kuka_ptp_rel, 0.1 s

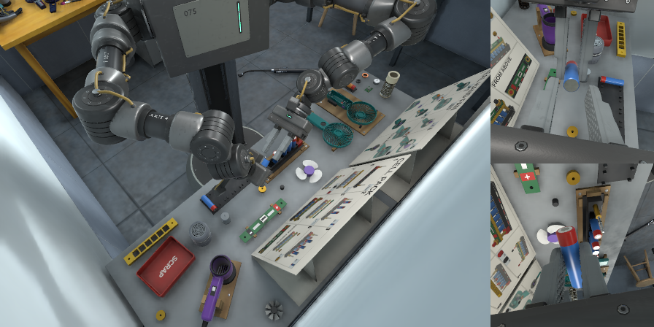R joints 97 14 -98 77 -68 33 39, 545 -25 193, -26 43 -87, -86 -51 1, 17. L joints 91 38 -104 125 -18 -26 89, 517 21 219, 43 -75 -50, -89 -44 -11, 30. Torso joints 730. Base. Camera 944 -168 924, -51 13 -85, 35 94 -6

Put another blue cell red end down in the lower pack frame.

R: GRIP(0.0)
L: PTP_REL {A1 -0.56, A2 -0.91, A3 0.07, A4 -0.92, A5 0.25, A6 -0.16, A7 -0.33}
